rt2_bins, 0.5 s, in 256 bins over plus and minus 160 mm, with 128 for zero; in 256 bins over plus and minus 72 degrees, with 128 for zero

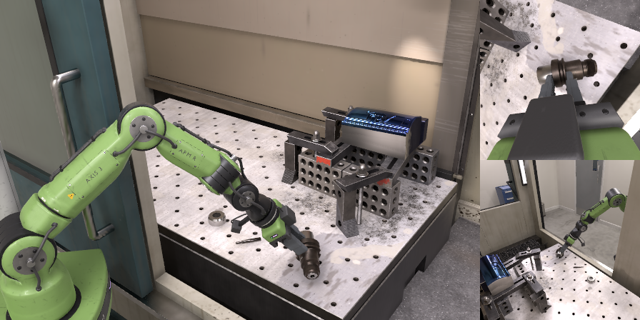R 587 138 68, 60 13 -79, -5 -98 -20, 26. Camera 409 -822 838, 5 87 -48, 99 -9 -6

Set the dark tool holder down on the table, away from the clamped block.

0 129 128 122 128 129 128 142
